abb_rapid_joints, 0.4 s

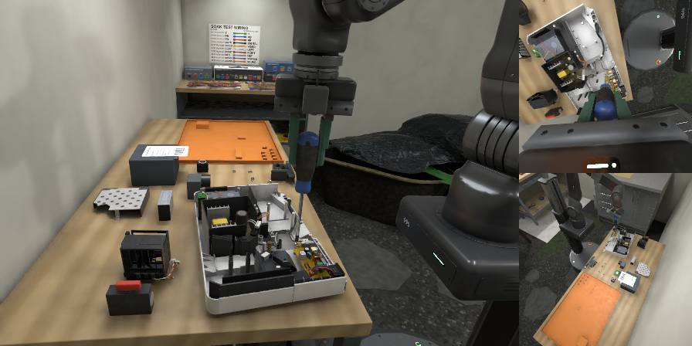R joints -18 20 97 0 62 116, 458 65 204, 0 0 -100, -99 13 0, 32. Torso joints 490. Camera 566 523 379, -7 -91 -41, -100 6 5
MoveAbsJ [-18.5,20.4,97.5,0.2,62.3,116.1], vmax, fine, tool0;
g_MoveTo 31.9;
Set_torso [489.6];

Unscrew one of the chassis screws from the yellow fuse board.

MoveAbsJ [-18.5,21.0,98.5,0.2,60.7,114.5], vmax, fine, tool0;
g_MoveTo 22.5;
